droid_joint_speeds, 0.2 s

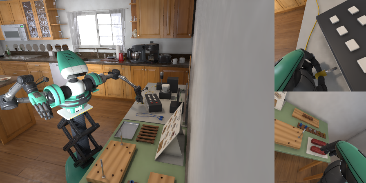R joints 33 102 11 103 102 -87 15, 407 -435 420, 0 0 -100, 100 0 0, 96, tips 15 -12 123, 21 106 124, 4 106 125, -13 107 122, -28 104 102. L joints 63 95 -76 100 67 -84 154, 361 587 36, 33 -1 -94, 71 -66 26, 2, tips 18 -34 106, 19 -57 108, 7 -45 63, -10 -43 56, -22 -42 51. Torso joints 253. Base. Camera 1371 -801 899, -57 73 -38, 80 60 -3

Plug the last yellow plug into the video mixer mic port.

[0.03, -0.02, -0.01, 0.00, -0.01, -0.02, 0.00, 0.00, 0.000, 0.000, 0.000, 0.000, 0.000, 0.000, 0.000, 0.000, 0.000, 0.000, 0.000, 0.000, 0.000, 0.000, 0.000, 0.01, -0.01, 0.01, -0.02, 0.02, -0.01, 0.00, 1.00, 0.000, 0.000, 0.000, 0.000, 0.000, 0.000, 0.000, 0.000, 0.000, 0.000, 0.000, 0.000, 0.000, 0.000, 0.000, 0.000, 0.000, 0.000, 0.00]
